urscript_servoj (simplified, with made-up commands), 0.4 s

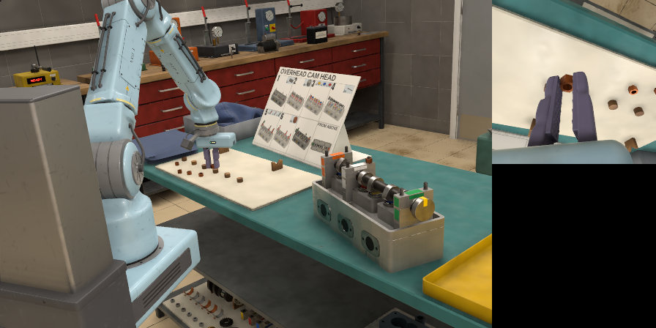R joints -19 38 -21 114 14 37 -32, 523 25 88, 0 -1 -100, -7 100 -1, 12. Torso joints 504. Base. Camera -688 -627 535, 87 39 -32, 38 -92 -9
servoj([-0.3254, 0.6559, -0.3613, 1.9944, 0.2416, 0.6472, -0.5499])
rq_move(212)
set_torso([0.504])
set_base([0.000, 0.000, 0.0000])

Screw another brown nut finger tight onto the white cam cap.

servoj([-0.1581, 0.5384, -0.2977, 2.0440, 0.0925, 0.6846, -0.8623])
rq_move(255)
set_base([0.000, 0.000, 0.0004])
